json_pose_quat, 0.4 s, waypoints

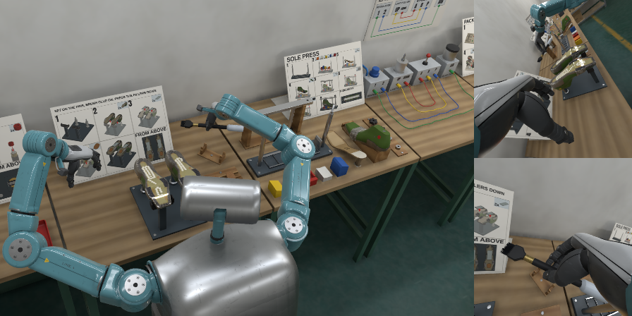R 664 -233 220, 15 26 -95, 83 -55 -2, 8, tips 14 33 124, 21 57 125, 4 56 126. L 514 260 293, 0 0 -100, -42 91 0, 85, tips 15 3 125, 21 -97 125, 4 -97 125. Base. Camera -572 400 1433, 60 -38 -70, -45 -89 9
{"right": {"position": [0.664, -0.233, 0.220], "rotation": [0.079, -0.871, -0.466, -0.130], "gripper": 0.008, "thumb": [0.014, 0.033, 0.124], "index": [0.021, 0.057, 0.125], "middle": [0.004, 0.056, 0.126]}, "left": {"position": [0.514, 0.260, 0.293], "rotation": [0.001, 0.214, -0.977, -0.001], "gripper": 0.085, "thumb": [0.015, 0.003, 0.125], "index": [0.021, -0.097, 0.125], "middle": [0.004, -0.097, 0.125]}, "base": [0.000, 0.000, 0.000]}

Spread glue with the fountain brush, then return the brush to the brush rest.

{"right": {"position": [0.677, -0.251, 0.190], "rotation": [0.077, -0.899, -0.405, -0.150], "gripper": 0.000, "thumb": [0.016, 0.048, 0.120], "index": [0.021, 0.047, 0.121], "middle": [0.005, 0.052, 0.124]}, "left": {"position": [0.514, 0.259, 0.293], "thumb": [0.015, 0.004, 0.125], "index": [0.022, -0.097, 0.125], "middle": [0.004, -0.098, 0.125]}}
